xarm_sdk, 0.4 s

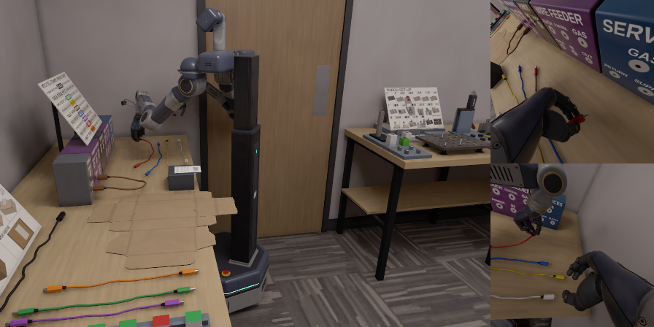R 378 -199 174, -3 21 -98, 99 17 0, 28, tips 15 25 124, 24 69 125, 6 68 125, -10 40 66, -21 39 59. L 521 33 70, 15 -28 -95, 21 -93 30, 9, tips 14 -34 125, 24 -57 125, 6 -59 125, -10 -43 56, -22 -42 51. Base. Camera -662 1744 667, 28 -89 -35, -95 -31 2
right.set_servo_cartesian([378.3, -198.5, 174.1, 179.8, -12.3, 99.8])
right.set_gripper_position(252)
right.move_thumb(15.1, 25.1, 124.1)
right.move_index(23.8, 68.8, 125.4)
right.move_middle(5.9, 68.3, 125.3)
right.move_ring(-9.7, 40.3, 66.1)
right.move_little(-21.5, 39.1, 59.3)
left.set_servo_cartesian([521.4, 33.1, 70.2, 162.3, -4.5, 13.9])
left.set_gripper_position(84)
left.move_thumb(14.1, -33.8, 124.6)
left.move_index(23.5, -57.5, 125.5)
left.move_middle(5.6, -59.1, 125.4)
left.move_ring(-10.1, -43.2, 55.8)
left.move_little(-22.1, -42.2, 50.8)
base.move(0.0, 0.0, 0.0)

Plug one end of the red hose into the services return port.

right.set_servo_cartesian([378.6, -198.3, 174.1, 179.9, -12.2, 99.8])
right.set_gripper_position(256)
right.move_thumb(15.0, 24.9, 124.1)
right.move_index(23.8, 69.6, 125.7)
right.move_middle(6.0, 68.7, 125.0)
right.move_ring(-9.7, 40.4, 65.5)
right.move_little(-21.0, 39.4, 58.5)
left.set_servo_cartesian([524.1, 37.6, 59.2, 155.8, -3.4, 34.7])
left.set_gripper_position(0)
left.move_thumb(16.7, -55.5, 116.7)
left.move_index(21.7, -47.3, 121.7)
left.move_middle(5.3, -49.4, 121.2)
left.move_ring(-10.3, -43.5, 55.7)
left.move_little(-21.7, -42.2, 50.7)
base.move(0.1, -0.1, 0.0)
